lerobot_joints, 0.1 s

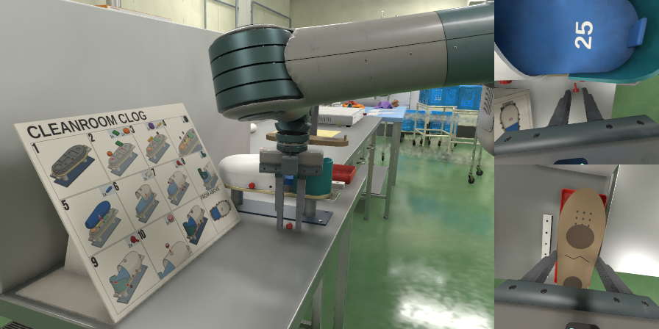R joints 83 58 -82 107 -93 93 -131, 574 -355 126, 0 0 -100, 0 -100 0, 93. L joints 82 36 -100 121 -103 81 8, 485 135 15, 0 0 -100, -98 -19 0, 28. Torso joints 728. Base. Camera 255 911 339, 38 -89 -23, -92 -40 1
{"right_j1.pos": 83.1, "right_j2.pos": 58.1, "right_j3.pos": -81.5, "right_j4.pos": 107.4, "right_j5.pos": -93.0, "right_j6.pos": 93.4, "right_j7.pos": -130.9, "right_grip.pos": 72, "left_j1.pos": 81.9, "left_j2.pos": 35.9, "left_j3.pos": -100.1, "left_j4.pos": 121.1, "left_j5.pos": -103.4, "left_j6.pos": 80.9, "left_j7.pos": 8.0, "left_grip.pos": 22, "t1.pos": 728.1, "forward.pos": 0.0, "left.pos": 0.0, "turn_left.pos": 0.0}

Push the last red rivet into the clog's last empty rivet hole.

{"right_j1.pos": 83.1, "right_j2.pos": 58.1, "right_j3.pos": -81.5, "right_j4.pos": 107.4, "right_j5.pos": -93.0, "right_j6.pos": 93.4, "right_j7.pos": -130.9, "right_grip.pos": 65, "left_j1.pos": 81.9, "left_j2.pos": 35.9, "left_j3.pos": -100.0, "left_j4.pos": 121.1, "left_j5.pos": -103.4, "left_j6.pos": 80.9, "left_j7.pos": 8.1, "left_grip.pos": 0, "t1.pos": 728.2, "forward.pos": 0.0, "left.pos": 0.0, "turn_left.pos": 0.0}
